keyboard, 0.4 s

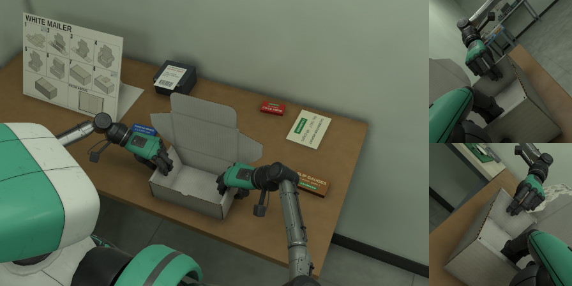R -12 1041 695, -16 97 19, -89 -23 39, 19, tips 15 30 124, 24 64 125, 6 64 125, -9 40 66, -21 39 59. L -221 1037 784, 35 94 -5, -86 34 37, 14, tips 16 -36 122, 24 -65 125, 6 -66 125, -10 -41 60, -22 -40 55. Base. Camera 1094, -4 76 65, 100 6 0

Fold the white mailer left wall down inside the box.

R> ring -1 -1 0 L> d4 f1 s3 i2 j5 thumb -1 12 4 index 1 -8 2 middle 0 -8 2 ring 0 0 1
